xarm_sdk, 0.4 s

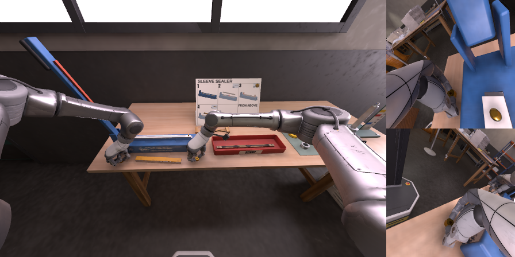R 545 -18 5, 0 0 -100, -52 85 -1, 5, tips 17 35 122, 19 65 123, 7 47 78, -11 44 70. L 530 361 5, 0 0 -100, 52 -85 0, 4, tips 17 -36 122, 19 -66 123, 7 -47 77, -11 -43 69. Base. Head 0 40. Camera 142 1 551, 76 0 -65, 0 -100 0
right.set_servo_cartesian([545.2, -17.8, 4.5, -179.7, 0.1, -148.5])
right.set_gripper_position(45)
right.move_thumb(17.1, 34.6, 121.8)
right.move_index(18.8, 65.4, 123.2)
right.move_middle(7.0, 47.2, 78.4)
right.move_ring(-10.7, 43.6, 69.6)
left.set_servo_cartesian([530.4, 361.4, 4.8, 179.9, 0.1, 31.4])
left.set_gripper_position(34)
left.move_thumb(17.3, -36.3, 122.1)
left.move_index(18.5, -66.4, 123.2)
left.move_middle(6.6, -46.9, 77.0)
left.move_ring(-10.8, -43.5, 68.7)
base.move(0.0, 0.0, 0.0)
head.move(0.0, 40.0)

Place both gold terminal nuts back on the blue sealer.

right.set_servo_cartesian([545.3, -17.2, 7.1, -179.7, 0.1, -148.5])
right.set_gripper_position(0)
right.move_thumb(17.6, 43.9, 119.3)
right.move_index(20.0, 56.7, 119.8)
right.move_middle(7.1, 47.2, 73.3)
right.move_ring(-10.7, 43.6, 65.7)
left.set_servo_cartesian([530.4, 361.1, 6.9, 179.9, 0.1, 31.4])
left.set_gripper_position(0)
left.move_thumb(18.4, -46.0, 119.1)
left.move_index(20.0, -57.5, 119.8)
left.move_middle(6.6, -46.9, 73.0)
left.move_ring(-10.8, -44.0, 64.0)
